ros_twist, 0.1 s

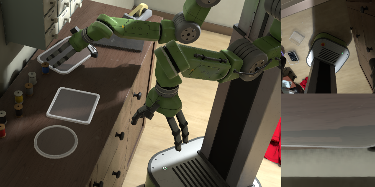R 503 -464 19, 44 -56 -70, 79 62 0, 126, tips 19 -98 129, 18 101 129, -18 99 131, -18 -99 131. L 499 239 232, 0 0 -100, 43 -91 0, 126, tips 18 74 147, 18 -74 147, -18 -74 147, -18 74 147. Camera 1052 946 1170, -41 -62 -67, -87 49 9

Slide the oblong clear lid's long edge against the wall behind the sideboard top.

right_twist: {linear: {x: -0.065, y: -0.086, z: 0.002}, angular: {x: 0.04, y: -0.06, z: 0.33}}
right_gripper: {position: 0.126}
right_thumb: {thumb_x: 0.000, thumb_y: 0.000, thumb_z: 0.000}
right_index: {index_x: 0.000, index_y: 0.000, index_z: 0.000}
right_middle: {middle_x: 0.000, middle_y: 0.000, middle_z: 0.000}
right_ring: {ring_x: 0.000, ring_y: 0.000, ring_z: 0.000}
left_twist: {linear: {x: 0.000, y: 0.000, z: 0.000}, angular: {x: 0.00, y: 0.00, z: 0.00}}
left_gripper: {position: 0.126}
left_thumb: {thumb_x: 0.000, thumb_y: 0.000, thumb_z: 0.000}
left_index: {index_x: 0.000, index_y: 0.000, index_z: 0.000}
left_middle: {middle_x: 0.000, middle_y: 0.000, middle_z: 0.000}
left_ring: {ring_x: 0.000, ring_y: 0.000, ring_z: 0.000}
